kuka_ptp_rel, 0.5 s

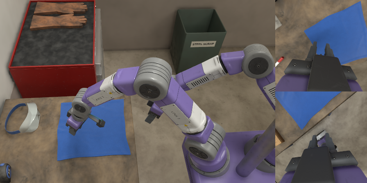R joints -55 59 14 92 -30 35 25, 242 325 1039, 6 29 -96, 89 -44 -8, 30. L joints 51 15 -20 103 -4 27 -11, 202 646 1043, 10 27 -96, 83 -55 -7, 30. Torso joints 318. Camera -391 485 1974, 64 -10 -76, -10 -99 5

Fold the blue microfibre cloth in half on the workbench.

R: PTP_REL {A1 -4.03, A2 12.15, A3 4.17, A4 -9.72, A5 -5.56, A6 -4.29, A7 -10.85}
L: PTP_REL {A1 6.57, A2 9.52, A3 -0.58, A4 -5.97, A5 9.56, A6 -8.27, A7 5.50}
